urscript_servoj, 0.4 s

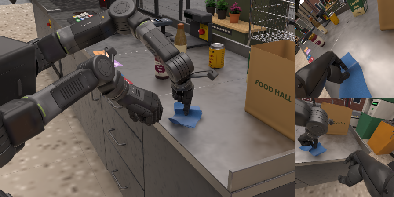R joints 107 23 -86 103 -110 61 -100, 510 79 118, -11 41 -91, 97 25 0, 27, tips 15 18 125, 15 76 125, 6 44 74, -10 40 66, -21 39 59. L joints -55 146 47 83 91 -94 138, 557 349 22, 0 0 -100, 14 -99 0, 0, tips 15 -35 124, 16 -55 126, 7 -43 75, -10 -41 66, -22 -39 59. Torso joints 185. Camera 828 -712 568, -33 85 -42, 93 36 -2
servoj([1.8644, 0.4079, -1.4991, 1.8020, -1.9145, 1.0624, -1.7368]) # right
rq_move(183) # right
set_thumb([0.015, 0.018, 0.125]) # right
set_index([0.015, 0.076, 0.125]) # right
set_middle([0.006, 0.044, 0.074]) # right
set_ring([-0.010, 0.040, 0.066]) # right
set_little([-0.021, 0.039, 0.059]) # right
servoj([-0.9528, 2.5560, 0.8179, 1.4518, 1.5851, -1.6437, 2.4169]) # left
rq_move(255) # left
set_thumb([0.015, -0.035, 0.124]) # left
set_index([0.016, -0.055, 0.126]) # left
set_middle([0.007, -0.043, 0.075]) # left
set_ring([-0.010, -0.041, 0.066]) # left
set_little([-0.022, -0.039, 0.059]) # left
set_torso([0.185])

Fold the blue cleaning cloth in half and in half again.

servoj([1.8641, 0.4076, -1.4992, 1.8012, -1.9143, 1.0622, -1.7374]) # right
set_middle([0.006, 0.043, 0.074]) # right
servoj([-0.9535, 2.5564, 0.8177, 1.4508, 1.5853, -1.6431, 2.4164]) # left
rq_move(254) # left
set_thumb([0.015, -0.042, 0.124]) # left
set_index([0.017, -0.049, 0.125]) # left
set_middle([0.006, -0.043, 0.074]) # left
set_little([-0.021, -0.039, 0.059]) # left
